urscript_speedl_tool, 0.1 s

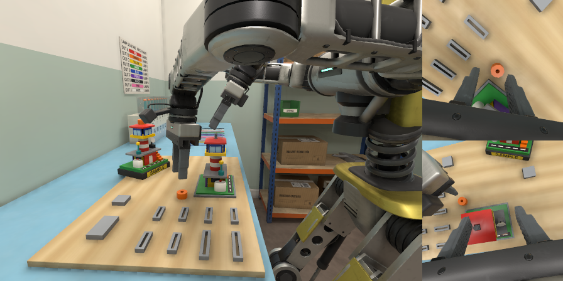R 9 81 595, -50 86 1, 3 0 100, 66. L -77 183 479, -7 100 -4, -43 0 90, 40. Base. Camera 274, 0 22 98, 100 0 0

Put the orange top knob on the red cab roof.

speedl(in_tool([0.087, 0.214, -0.028, 0.08, 0.02, -0.09]), a=5) # right
rq_move(101) # right
speedl(in_tool([-0.026, 0.038, 0.118, -0.01, -0.31, -0.41]), a=5) # left
rq_move(162) # left
set_base([0.000, 0.000, 0.00])
